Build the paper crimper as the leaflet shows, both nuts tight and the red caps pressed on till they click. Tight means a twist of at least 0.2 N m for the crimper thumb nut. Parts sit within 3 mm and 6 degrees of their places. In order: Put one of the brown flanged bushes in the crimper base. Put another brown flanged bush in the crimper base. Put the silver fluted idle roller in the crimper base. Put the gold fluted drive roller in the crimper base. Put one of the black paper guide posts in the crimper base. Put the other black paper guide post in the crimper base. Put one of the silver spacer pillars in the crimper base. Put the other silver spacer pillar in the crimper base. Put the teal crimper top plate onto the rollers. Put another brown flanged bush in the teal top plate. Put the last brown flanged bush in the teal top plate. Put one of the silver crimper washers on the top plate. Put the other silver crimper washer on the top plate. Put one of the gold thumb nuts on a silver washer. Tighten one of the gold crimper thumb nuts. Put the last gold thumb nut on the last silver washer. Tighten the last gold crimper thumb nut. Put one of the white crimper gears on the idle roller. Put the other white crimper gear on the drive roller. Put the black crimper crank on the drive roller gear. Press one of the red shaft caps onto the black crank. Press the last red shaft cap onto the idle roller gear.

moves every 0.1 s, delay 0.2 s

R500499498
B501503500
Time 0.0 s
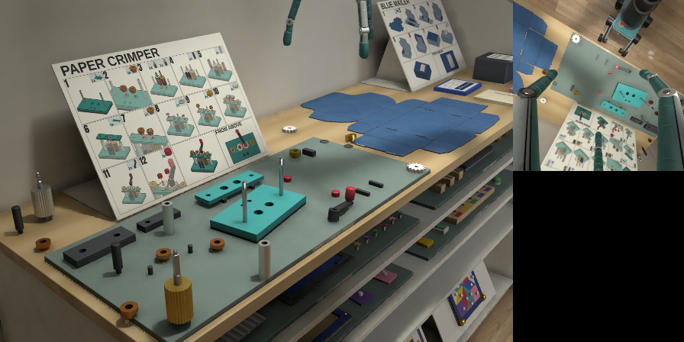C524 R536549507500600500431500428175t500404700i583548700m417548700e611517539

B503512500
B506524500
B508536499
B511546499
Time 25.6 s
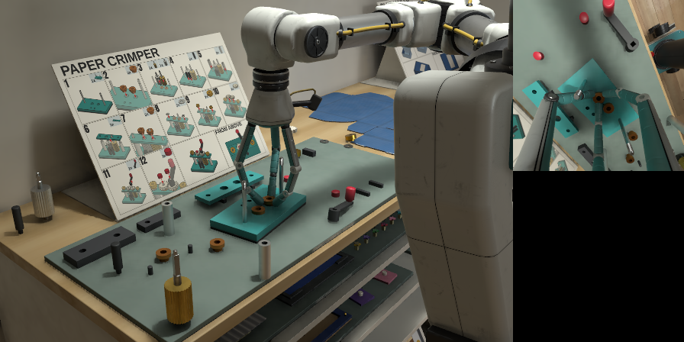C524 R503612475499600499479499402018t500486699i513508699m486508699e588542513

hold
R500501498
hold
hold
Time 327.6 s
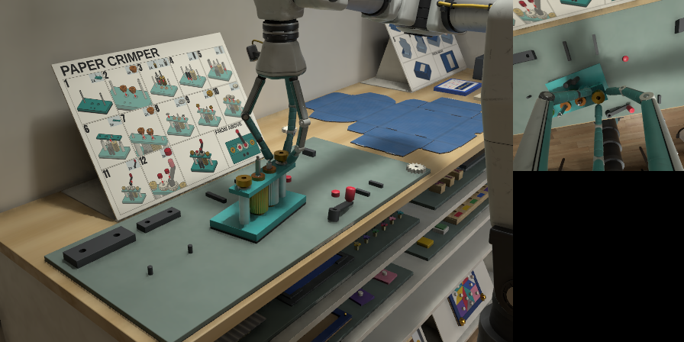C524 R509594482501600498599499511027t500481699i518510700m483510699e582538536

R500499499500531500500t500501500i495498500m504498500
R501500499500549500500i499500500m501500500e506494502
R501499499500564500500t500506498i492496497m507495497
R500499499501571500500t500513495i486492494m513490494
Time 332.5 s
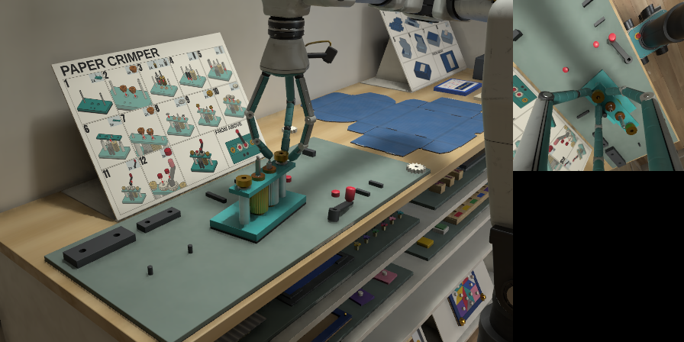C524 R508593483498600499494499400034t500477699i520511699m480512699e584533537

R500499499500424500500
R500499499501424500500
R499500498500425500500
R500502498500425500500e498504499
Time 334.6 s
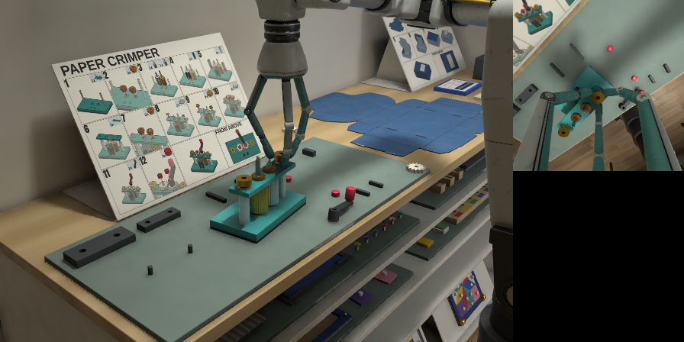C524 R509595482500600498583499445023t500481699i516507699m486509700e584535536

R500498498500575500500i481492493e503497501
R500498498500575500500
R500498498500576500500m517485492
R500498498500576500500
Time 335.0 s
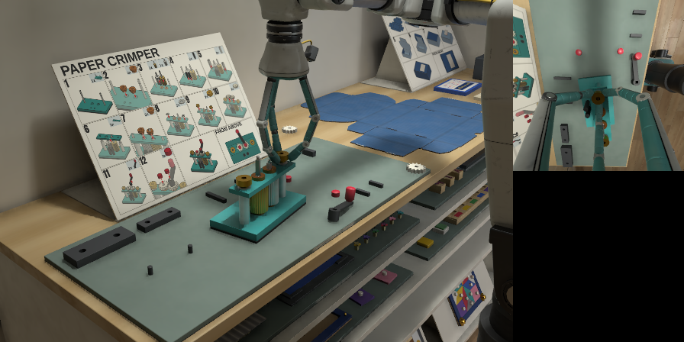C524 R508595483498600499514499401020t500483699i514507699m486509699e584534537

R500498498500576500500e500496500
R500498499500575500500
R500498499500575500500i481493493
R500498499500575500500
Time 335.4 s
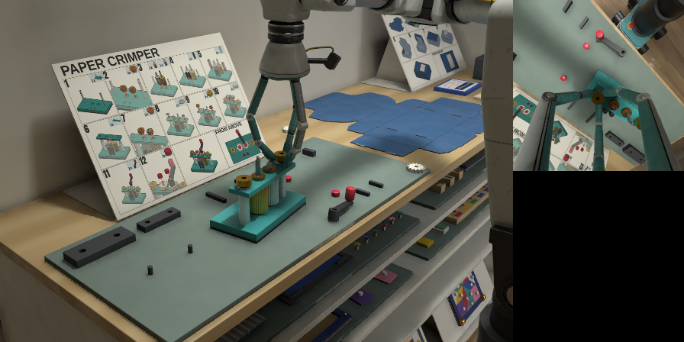C524 R509595484498600500434499425020t500483699i514507699m486509699e584533537

R500498499501575500500e497496499
R500498499501576500500t500513496i481493493m516484492
R500499499501576500500
R500499500500576500500
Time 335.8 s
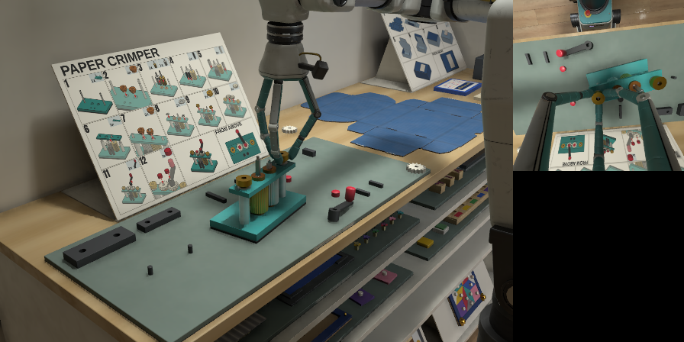C524 R510595484499600502400499500020t500483699i514508699m486509699e582532536

R501499500500575500500e502496501
R501499501500575500500
R501499501500575500500
R501499501500572500500
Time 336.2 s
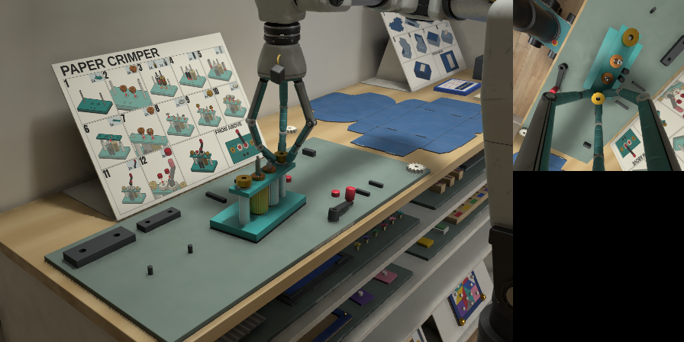C524 R510595483501600502435499576020t500483699i514508699m486509699e582531536

R501499500500552500500i481494493m517484491
R501499500501529500500
hold
hold
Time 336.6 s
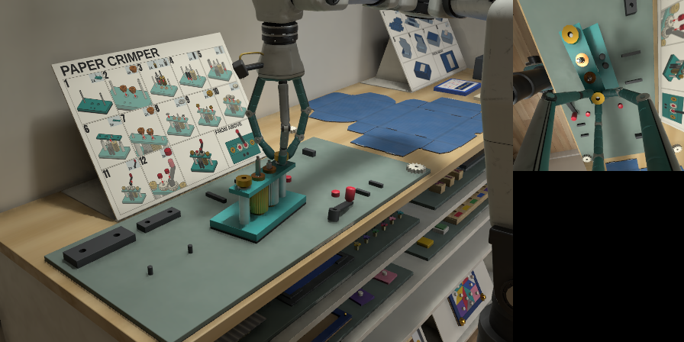C524 R510595483502600501502499600020t500483699i514508699m486508699e582530536

hold
hold
R502499499500499500500t500507498i491497498m509493497
R502498499500496500500t500501500i500500501m500500501
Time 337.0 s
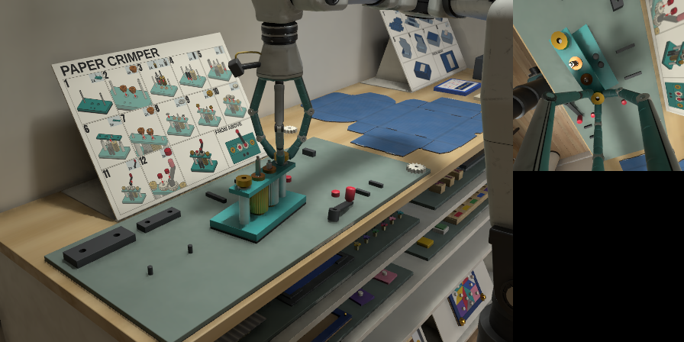C524 R510595483502600501508499600020t500482699i513508699m485507699e582530536

R502496499500488500500t500499500i501501500m499500500
R502495498500477499500t500499500m499501500
R502495498500459499500t500498499i501501499m498501499e502498501
R501496498500442500500t500498499i502501499m497502499e501499500
R501497498500431500500t500497500e503501501
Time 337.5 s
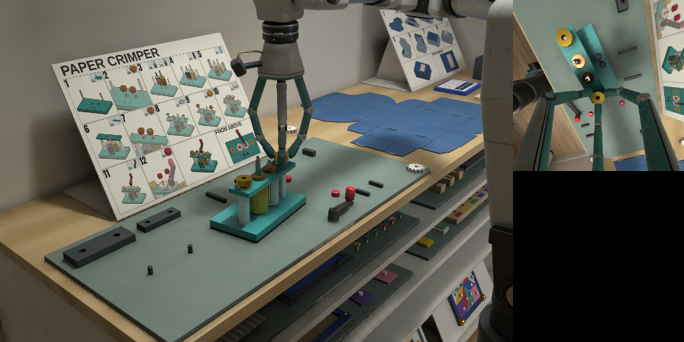C524 R510594483502600501492499600025t500480699i516509699m484508700e582530536

R501499498500427500500t500499500i502501499m498501500
R500499498500425500500i501500500
R500500498500425500500
R500500498500425500500i501501501m499501501
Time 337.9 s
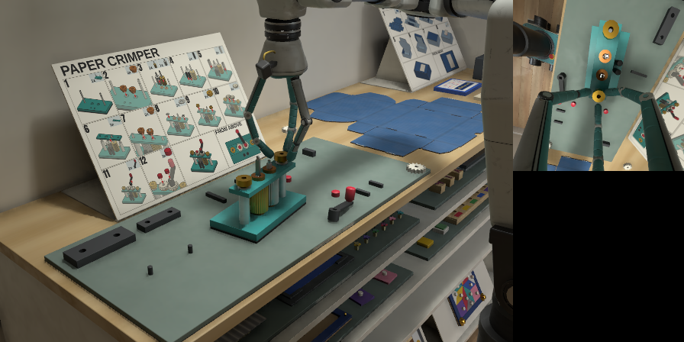C524 R511593484500600502426499567030t500478699i518511698m481510699e583531536

R500499498500425500500t500499501i501501501e505503502
R500498499501425500500i501501501m499501500
R500498499501425500500
R500499499501425500500i501500500
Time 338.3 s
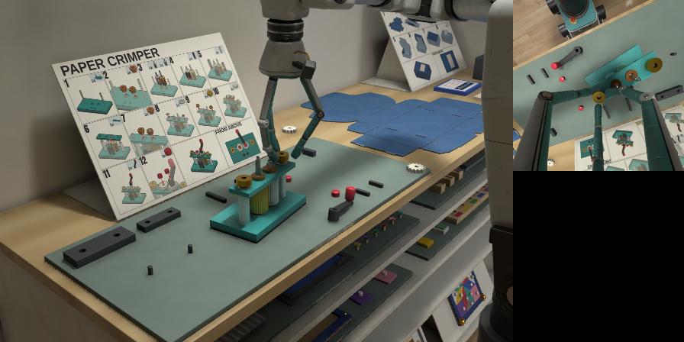C524 R510594484499600501401499488033t500477699i519511699m480511700e584532536

R499499499500425500500
R499499499500424500500
R500500499500424499500e502502501
R500500498500425500500
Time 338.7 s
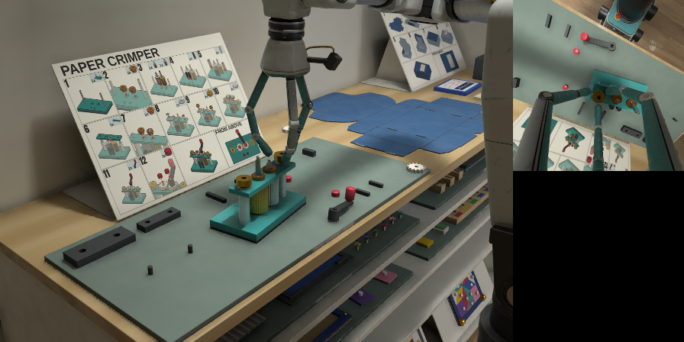C524 R509593484498600500444499417034t500477700i520512699m480511699e584534537

R500499498500425500500
R500499498500425500500
R500498498501425500500
R499499498500425500500e498502499
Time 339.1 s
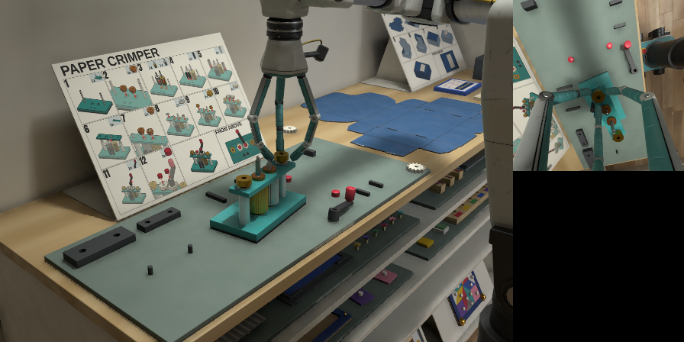C524 R508594483499600498526498403034t500477700i520512699m480511699e584534537

R499499498500425500500
R499501498500424500500
R500503498500428500500
R500503499500448500500
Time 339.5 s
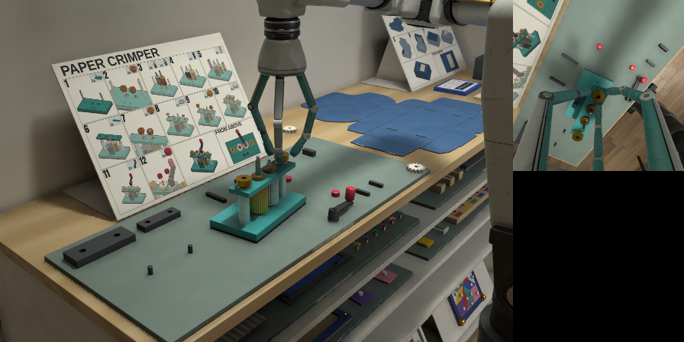C524 R508594482501600498590498456034t500477700i520512699m480511699e582535536

hold
hold
R500499498
hold
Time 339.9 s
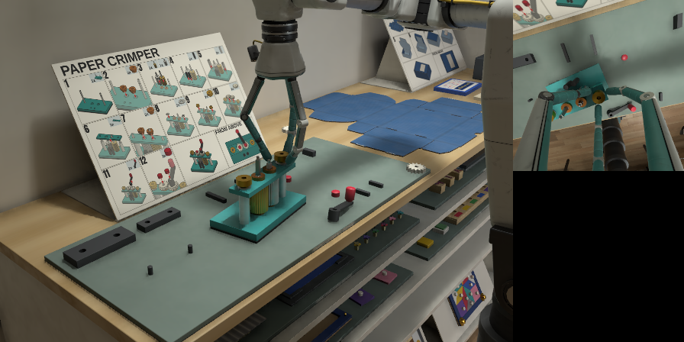C524 R509595482502600498599498510034t500477700i520512699m480511699e582537536

hold
Rt500505500i496498500m504498500
R500499499500503500500
R500499499500511500500t500505500i496498500m504498500
R500499499500523500500t500505500i496498500m504498500
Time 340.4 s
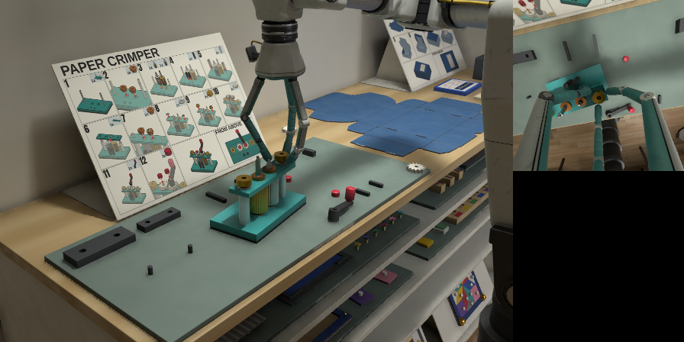C524 R509595481502600498599498511030t500479700i519511699m481510699e582537536

R500499499500541500500t500501500i496498500m504498500e505497502
R500499499501557500500i499500500m504498500
R500499499501568500500t500504499i495499499m503498499
R500500498501573500500t500511497i488496496m510493496
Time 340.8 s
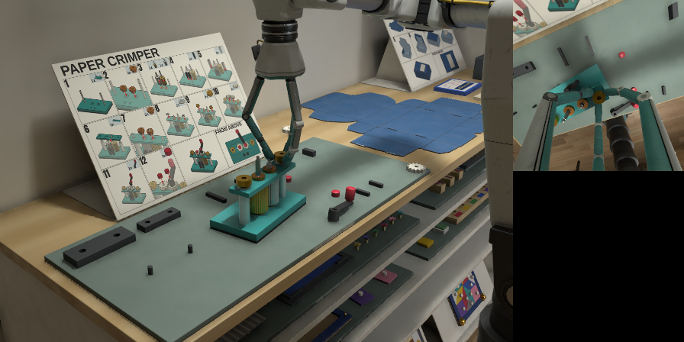C524 R508595482501600498598499481024t500482700i517508700m485509700e583536536

R500500499500575500500t500513496i484493494m513491494
R501500498500575501500t500512496i483492494m514490494e507498503
R500499498500575501500i485493495m512491495
R500499498500575500500i485494495
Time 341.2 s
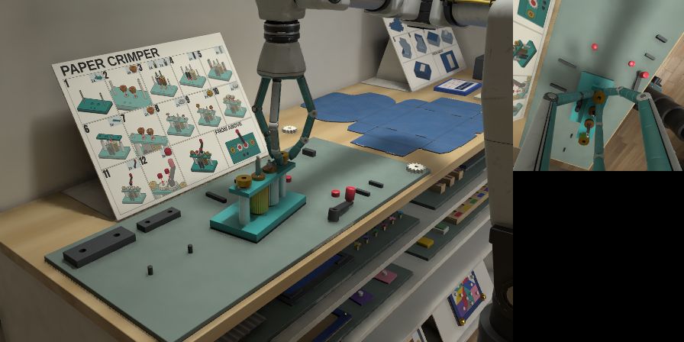C524 R508595483499600498553499415021t500484699i516507699m486509699e584536536

R500500498500575500500t500512496i483493494m514490494
R500500498500575500500t500514495i481493493m516489493
R500500498500575500500t500515494i479492492m518488492e502497501
R500499498500576500500t500515495
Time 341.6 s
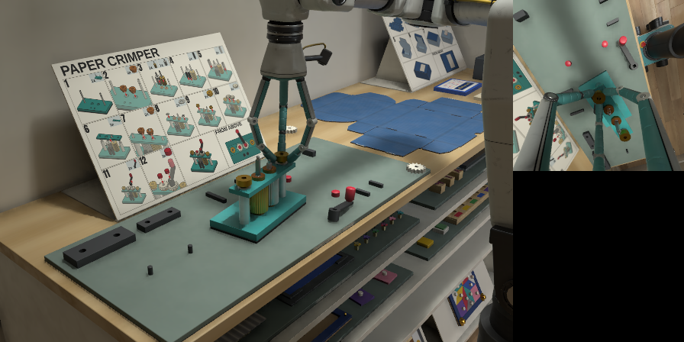C524 R508595484498600500471499404021t500484699i516507699m487509699e584535537

R499499498500576500500
R499499498500576500500
R499499498500575500500
R499500499500575500500
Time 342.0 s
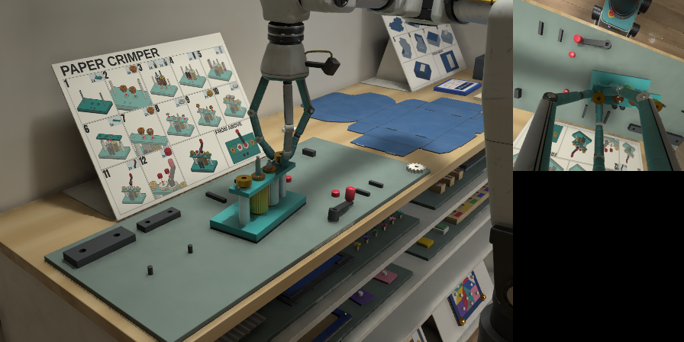C524 R509595484498600501409499459020t500484699i516507699m487509699e583534536

R499500499500575500500e498497499
R499500499500576501500
R498499499501576501500i479494493m517487493
R498499499500576500500
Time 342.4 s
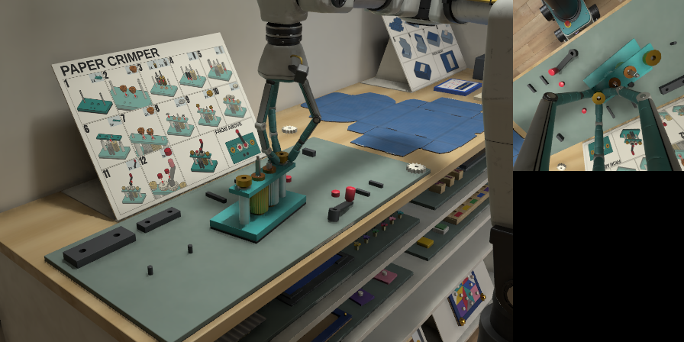C524 R510595484500600502409499542020t500484699i516507699m487509699e582533536

R498499499500575500500
R498499500500571500500e502497501
R499499500501552500500i481492493m519489492
hold
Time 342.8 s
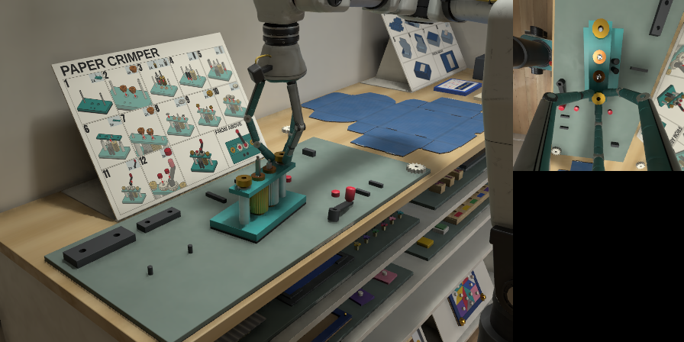C524 R510595483502600501472499596020t500484699i514508699m485508699e581532535

hold
hold
hold
Ri482492493m520490492
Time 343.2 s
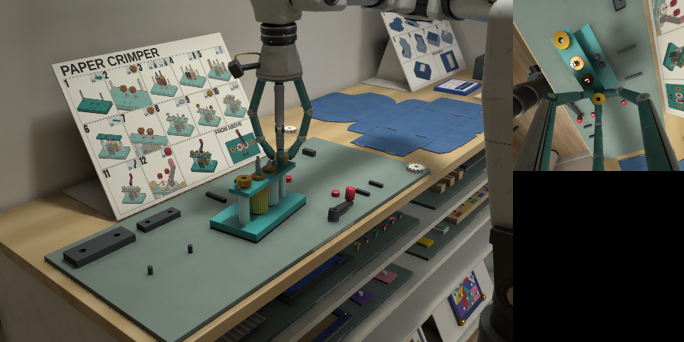C524 R510595482502600501507499600020t500484699i514508699m485508699e581532535

Rt500508498i491496497m510495497
R499499499500498500500t500499500i500500501m500499500
R499498499500493500500i501500500m499500500
R499496499500484500500t500499500i501501500m499501500
R500495499500468500500t500499500i502501500m499501500
R500495499500450500500t500498500i503502500m499502500
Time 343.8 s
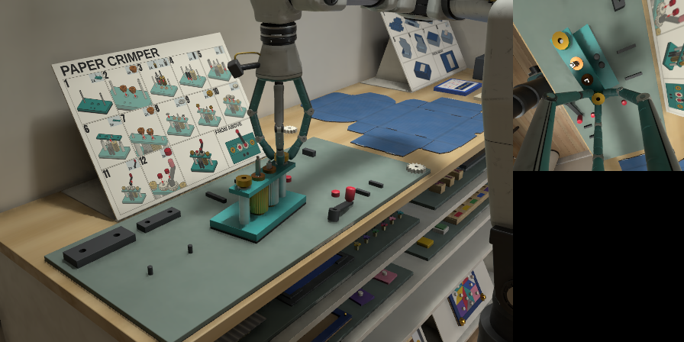C524 R510595482502600501503499600024t500482699i515508699m483509700e581531535

R501497499500436500500t500496500i504503500m497503500
R502499499500429500500t500496500e505503502
R502499499500426500500m499501500
R501499499500425500500t500499500i501501500
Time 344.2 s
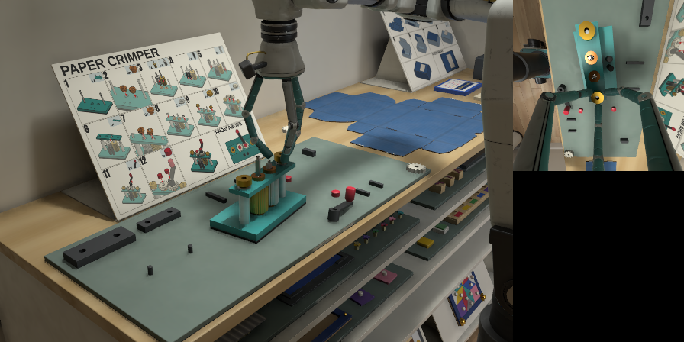C524 R510594483501600502450499586031t500478699i519511699m480511700e581532535

R501498498500425500500
R501499498500425500500
R501499498500425500500e506502502
R501499499500425500500
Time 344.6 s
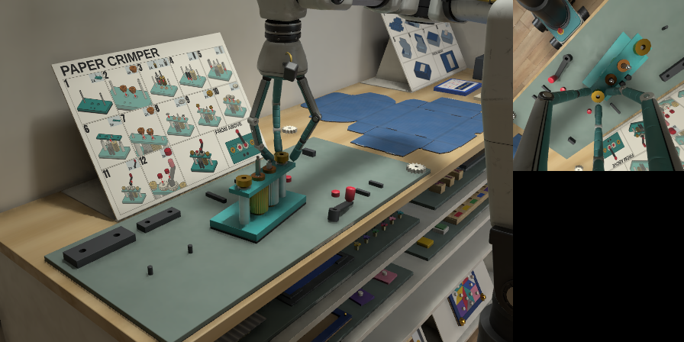C524 R510594484499600502402499519034t500476700i520512699m480512700e582534536

R500499499500425500500
R500499498500425500500
R500499498501425500500
R500499499501424500500
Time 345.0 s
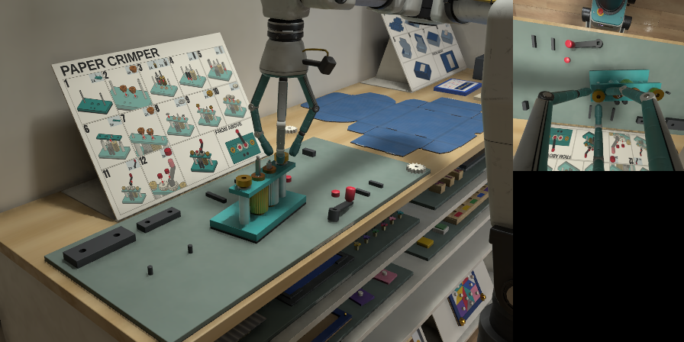C524 R509594484498600500421498439034t500476700i520512699m480512700e584534537

R501499499501424500500e501501500
R501499499500425500500
R500499499500425500500
R500498499500425500500
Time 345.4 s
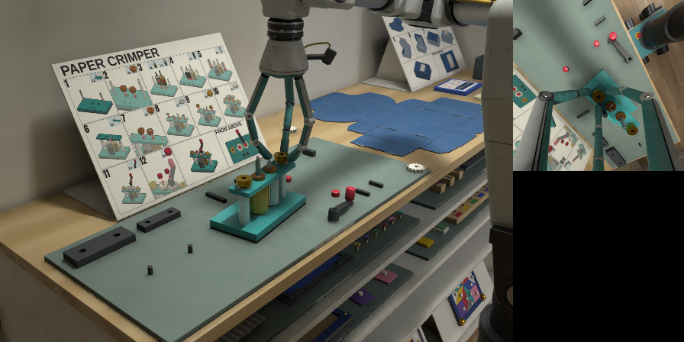C524 R508594483498600499495499400034t500476700i520512699m480512700e584535537

R499499498500425500500
R499499498500425500500e498501499
R500501498501425500500
R501503499501424500500
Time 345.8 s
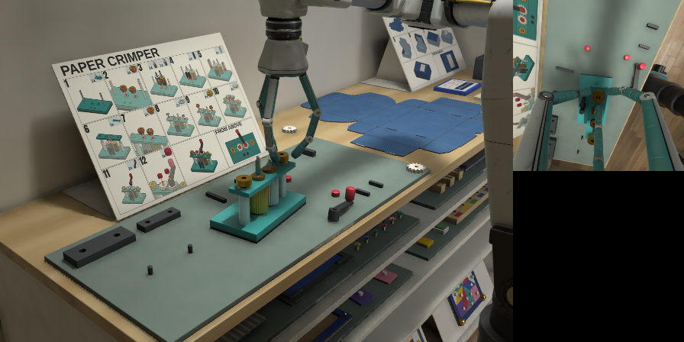C524 R508594482500600498572499430034t500476700i520512699m480512700e583536536

R501504499500437500500
R500503499500460500500
hold
hold
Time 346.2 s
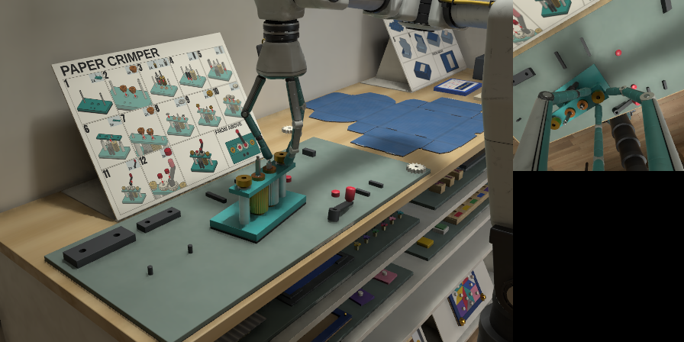C524 R509595482502600498600499502034t500476700i520512699m480512700e582537536

hold
hold
R500499499500501500500t500503500i498499500m503498500
R500499498500503500500t500505500i496498500m505497500
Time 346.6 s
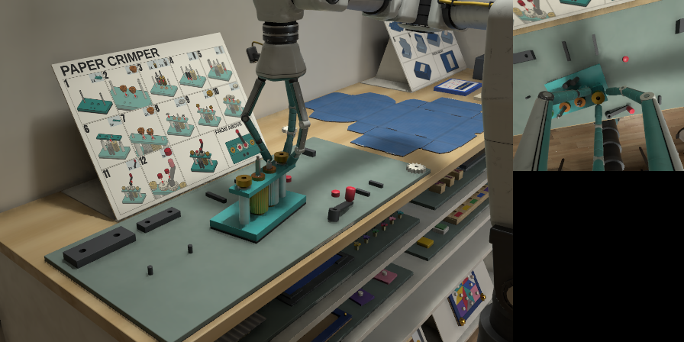C524 R509595482501600498599499511034t500476700i520512699m480512700e582537536

R500499498500511500500t500505500m505497500
R499500498500522500500t500505500i496497500m505497500
R499500499500538500500t500501500i496497500m505497500
R500499499500551500500i501500500m501499500e505498502
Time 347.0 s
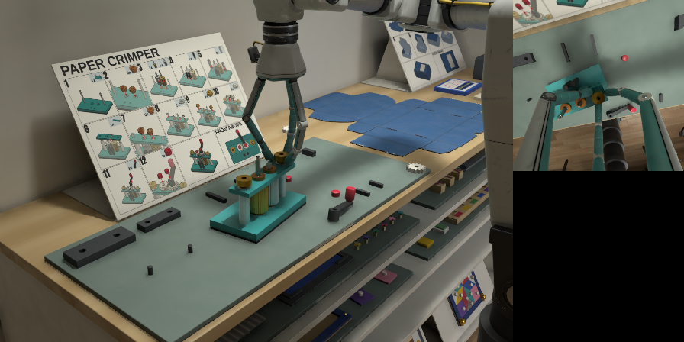C524 R509595482501600498600499501025t500481700i517510699m485509700e582538536

R500499499500560500500t500508497i489495496m510493495
R500499498500564500500t500517494i480490492m520487491
R500499499500565500500m520486491
R500498499500566500500m518486492
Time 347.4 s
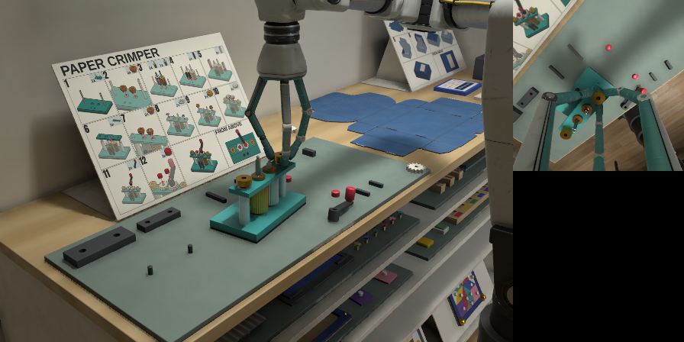C524 R508595482500600498582499443021t500483699i515508699m488510699e583537536

R500498499500566500500e504497502
R500498499500564500500m517485492
R500498499500556500500
R500498499500547500500t500516495i481489492m519484491
